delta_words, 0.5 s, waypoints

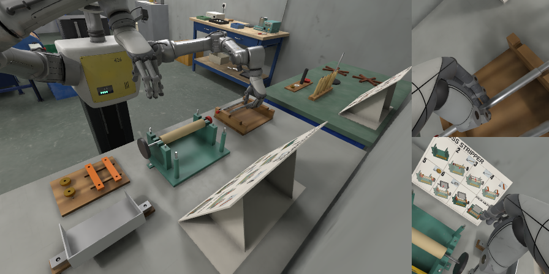R -155 252 551, 0 100 0, 67 0 -74, 104, tips 9 -10 133, 25 112 135, 7 113 135, -11 113 131. L 248 477 884, -23 94 26, -63 -34 70, 8, tips 16 -36 134, 25 -60 135, 7 -61 136, -11 -61 131. Base. Camera 554, 4 62 78, 100 -7 0

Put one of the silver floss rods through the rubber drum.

R right 0 tipaway 0 L up 5 tipaway 0 close 8t501488496i499508498m499507497r500501500 B500500500
